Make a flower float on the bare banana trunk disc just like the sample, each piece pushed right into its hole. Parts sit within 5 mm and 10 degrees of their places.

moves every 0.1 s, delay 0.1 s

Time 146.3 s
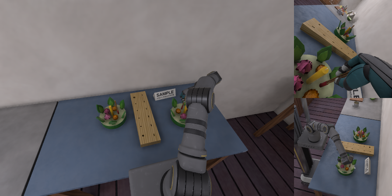C548 R559655383494600502401493512004t513529604i520545605m505546605e544586322

R500500500t500498500i500503500m500503500
R500495500t500494500i500507500m500507500
R500488500t500488500i500512500m500512500
R500478500t500484500i500516500m500516500
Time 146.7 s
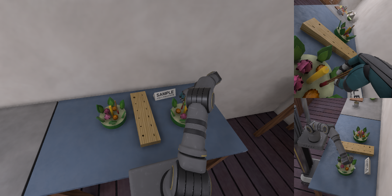C548 R559654383494600502401493512016t513524604i520552605m505553605e544585322

R500470500t500489500i500514500
R501465500
R502462501m500503500
R502458499i500501500
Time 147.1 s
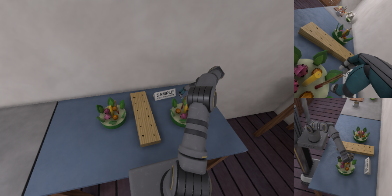C548 R559644383494600502401494512040t513513604i520565605m505565605e544582320

R499455494e495484491
R495458485
R492463477
R492474477
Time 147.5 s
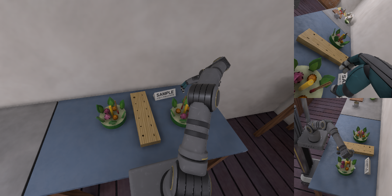C548 R558630380494600502401494512040t513513604i520566605m505565605e541575316

R494482481
R497491489499500500500
hold
hold
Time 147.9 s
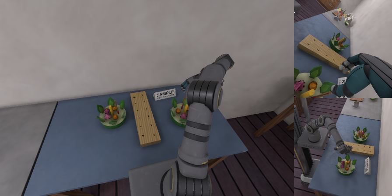C548 R557626375494600502401494512040t513513604i520566605m505565605e539569312

hold
hold
hold
hold
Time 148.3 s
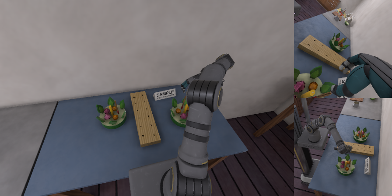C548 R557626375494600502401494512040t513513604i520566605m505565605e539569312

hold
hold
hold
hold
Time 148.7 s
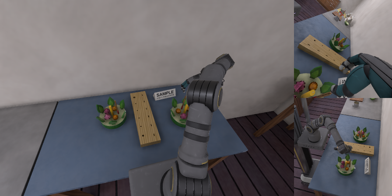C548 R557626375494600502401494512040t513513604i520566605m505565605e539569312

done
